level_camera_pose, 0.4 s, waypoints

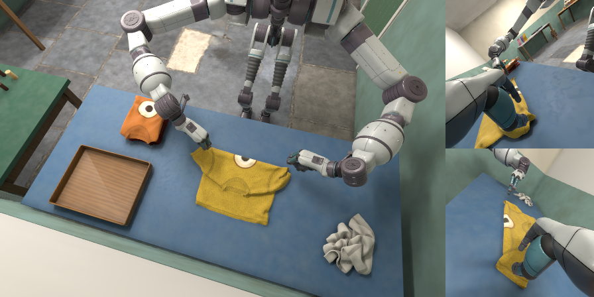R -116 978 448, 11 99 -9, 76 -14 -64, 19, tips 22 31 153, 22 86 155, 9 55 93. L 305 966 334, -31 95 8, 83 31 -47, 19, tips 21 -31 153, 23 -86 155, 9 -54 93. Base. Camera 1053, -2 92 40, 100 2 0
R471744362511599491576486436019t500500500i500500500m500500500 L576741333469595508583531453019t500500500i500500500m500500500 B500500500

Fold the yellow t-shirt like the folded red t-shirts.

R471738360511599493571487431019t500499500i500499500 L573738331474596505593526473019i500501500
